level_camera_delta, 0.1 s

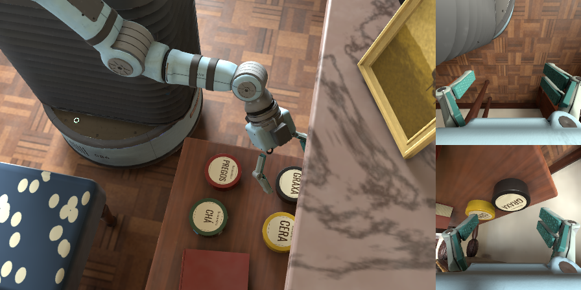R 123 931 347, 39 75 -54, 81 0 58, 110. L -49 939 953, 0 100 0, 21 0 98, 120. Camera 1470, -3 91 41, 100 3 0

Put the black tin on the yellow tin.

R502499499499499499500 L500500500
